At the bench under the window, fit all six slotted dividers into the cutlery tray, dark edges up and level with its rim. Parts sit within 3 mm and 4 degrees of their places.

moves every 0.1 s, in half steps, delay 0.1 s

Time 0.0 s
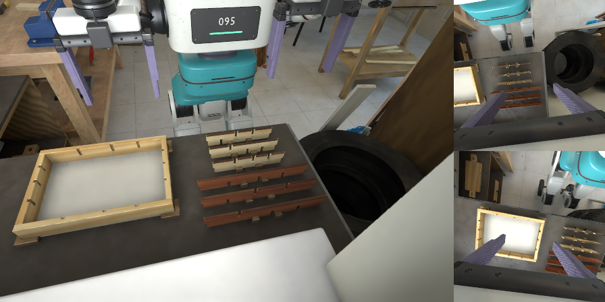C549 R450584363500600500597500526128e393524411 L546572376500600500596500526128e596538421

hold
B505500500
B516500500
B526500500
B527500500
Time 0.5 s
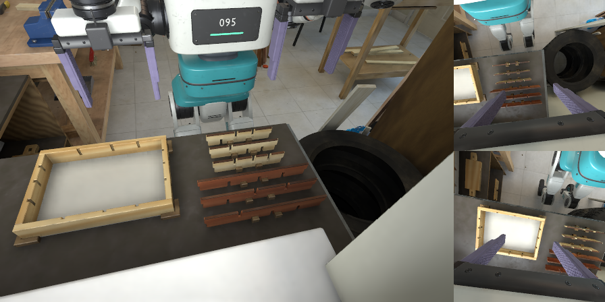C549 R451584359500600500597500526128e394524409 L547571373500600500596500526128e597538418

B516500500
hold
hold
hold
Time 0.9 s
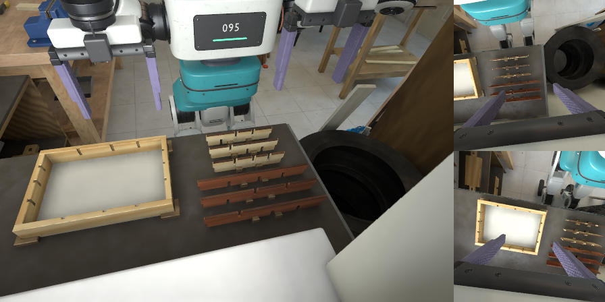C549 R453584353500600500597500526128e396524401 L549572366500600500596500526128e599538411

hold
hold
hold
R492504505500502500460 L508500503
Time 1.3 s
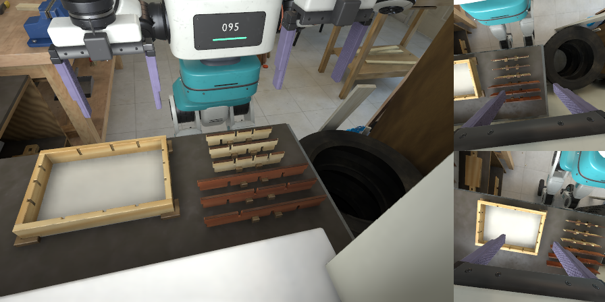C549 R453584354500600500597500526128e395524402 L548572367500600500596500526128e598538412

R481510511500506500460 L519500507e515492517
R464520522500514500460 L534500517e530482535
R450526530500520500500 L550498525e540478549
R437534536500524500460 L564500529e548480559
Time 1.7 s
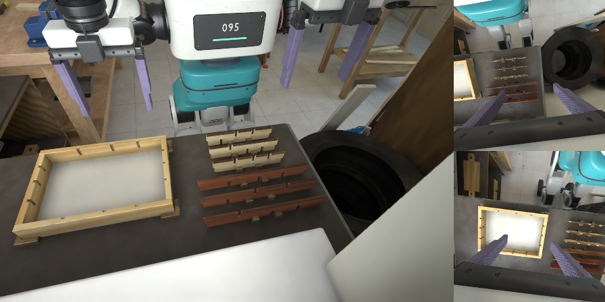C549 R447588357500600500598500519105e391527404 L554572369500600500596500526128e602536415

R429538540502526501460 L573500530e547482563
R430540543502528501460 L576498534e545484567
R433538542502528501470 L576498534e540488568
R439538540501528503500 L574500533e534490566
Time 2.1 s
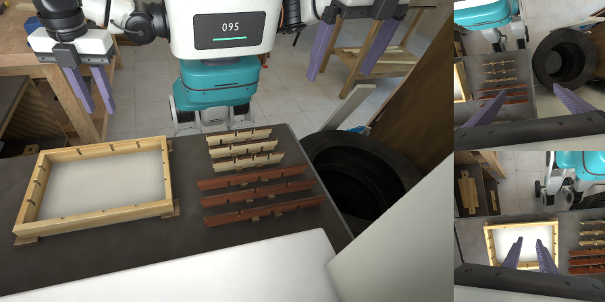C549 R433596366501600500600499499027e377541412 L570572376500600500596500526128e612532429

R446536537501528503500e466622509 L569500530e528492560
R464528527502520501500e481590504 L550500522e518494542
R482518517502512501500e492540505 L527500513e508496524
R491512511502508504500e495498516 L517500506e503496514
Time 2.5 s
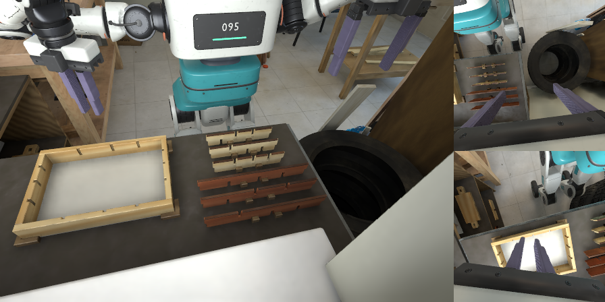C549 R424602372501600499599499483026e369566414 L582572381499600500597501526128e619531442

R491510511501506503500e497468531 L517500506
R491512511502506501500 L516500508
R492510509500508500500 L515500507
R492510509500508500500 L516500505
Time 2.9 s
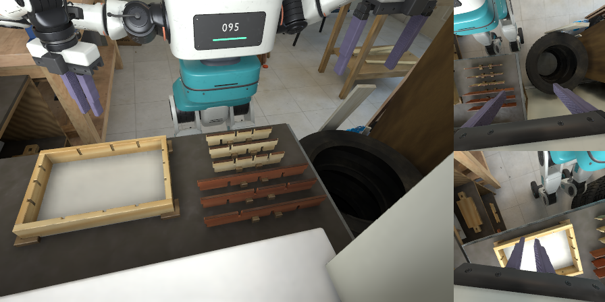C549 R422605374500600500597500477026e368562420 L586572383500600500596500526128e620531445

R501514510500512500500 L517500506
R516524512500520500500 L516500508
R531528510500524500500 L513500506
R540520504500522500500e503552443
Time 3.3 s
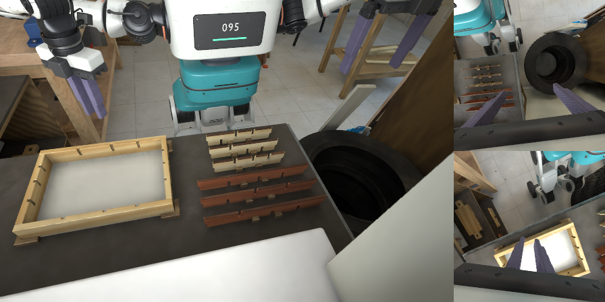C549 R423609377499600500594501465026e368558425 L590572385500600500596500526128e622532446

R546514499500520500500
R543512496501518498500e524606404
R535510496501514498500e522548440
R531504496500510500500e516516460
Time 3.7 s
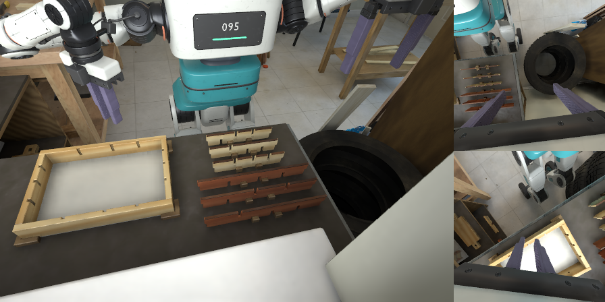C549 R432612377500600500588500453026e371576408 L590572385500600500596500526128e622532447

R531504496499510502500e519512460 L502500501
R529504495500510500500e518508464
R531506496500510500500e520504465
R551508495500516500500e535508444
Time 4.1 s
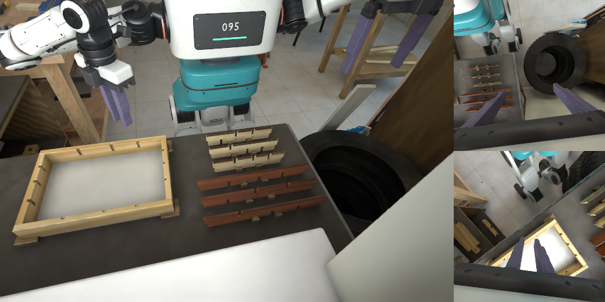C549 R439613376500600500584500445026e375579399 L590572385500600500596500526128e622533447

R579508488500522500500e556508420
R595510485501526498500e572498413
R599510482499528497500e569480425
R599508482498528499500e572470432
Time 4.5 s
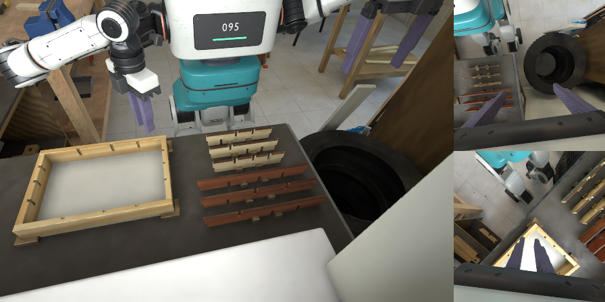C549 R454615373499600501575501434026e387580383 L590572385500600500596500526128e622533447

R602508482499528497500e575460439
R606508482499528497500e580448449
R607508481499530497500e582440457
R607508481499530497500e589458462
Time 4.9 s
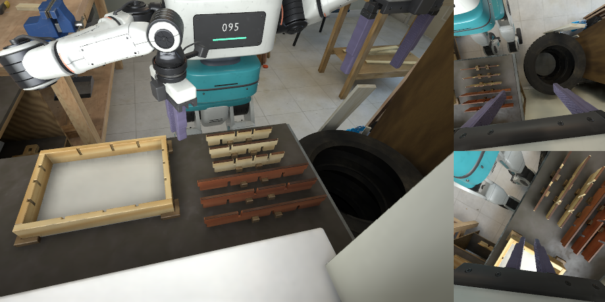C549 R476617370499600500560501420026e404571370 L590572385500600500596500526128e622533447

R608506479499528497500e596480464
R610508480499528497500e602492470
R611508478499528497500
R603506480499526497500
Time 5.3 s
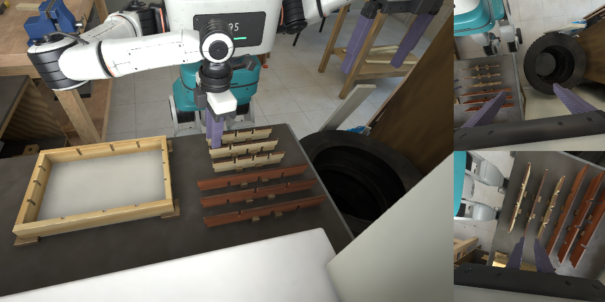C549 R502619365498600500538501408026e426564362 L590572385500600500596500526128e622533447

R592506483498522496500
R568504486498516496500
R543502492500510496500
R522502495
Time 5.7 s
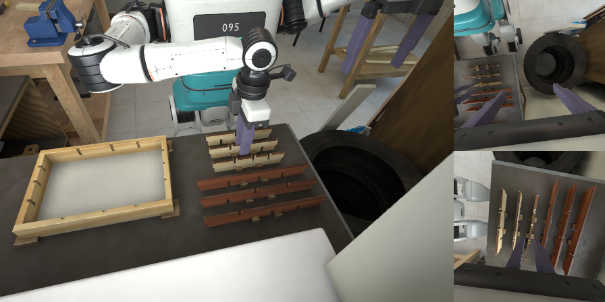C549 R518620362498600500525500403026e445563360 L590572385500600500596500526128e622533447

hold
hold
hold
R501520503
